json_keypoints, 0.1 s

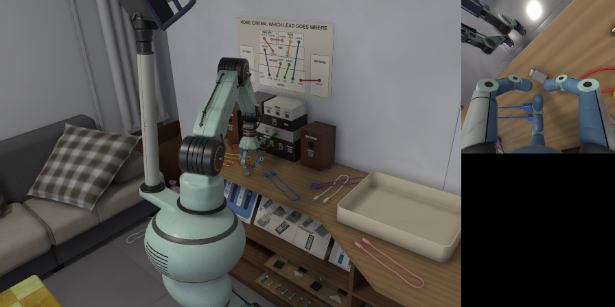R 423 231 40, -23 -8 -97, 91 33 -24, 22, tips 0 -19 133, 16 10 133, -16 9 133. Base. Camera -716 -866 923, 61 65 -45, 70 -71 -7
{"arm": {"points": [451.0, 240.7, 156.4, 404.5, 224.0, 45.1, 442.3, 237.6, 34.9], "thumb": [0.0, -18.9, 132.8], "index": [16.3, 9.5, 132.8], "middle": [-16.1, 9.1, 132.6]}, "base": [0.0, 0.0, 0.000]}

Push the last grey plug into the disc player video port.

{"arm": {"points": [451.0, 240.9, 156.6, 401.9, 223.1, 45.9, 445.1, 238.7, 34.4], "thumb": [0.0, -31.9, 138.8], "index": [16.1, 9.9, 132.7], "middle": [-16.3, 9.3, 132.7]}, "base": [0.2, 0.0, -0.001]}
